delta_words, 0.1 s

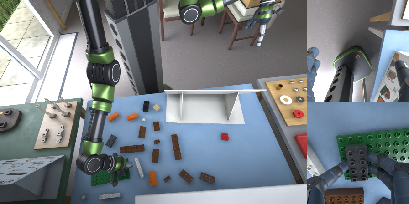R -240 836 126, -5 100 0, -98 -5 -17, 25, tips 0 -21 145, 12 21 146, -12 21 146. L 463 612 737, 0 100 0, 4 0 -100, 126, tips 0 75 145, 12 -74 147, -12 -74 147. Base. Camera 863, -9 86 51, 99 10 0

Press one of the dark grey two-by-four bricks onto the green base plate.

R right 1 away 1 tipaway 0 close 15t500525489i500478492m500478492 L right 0 tipaway 0 B500500500
